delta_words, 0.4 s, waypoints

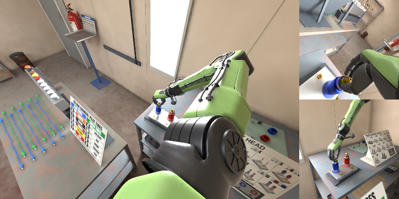R 65 654 516, 2 99 12, -93 -2 37, 20, tips 15 28 125, 24 63 125, 6 63 125, -10 40 66. Base. Head -52 50. Camera 1641, 0 77 64, 100 0 0

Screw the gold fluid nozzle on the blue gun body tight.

R right 0 close 6t500499500i500492500m500495500r500500499 B500500500
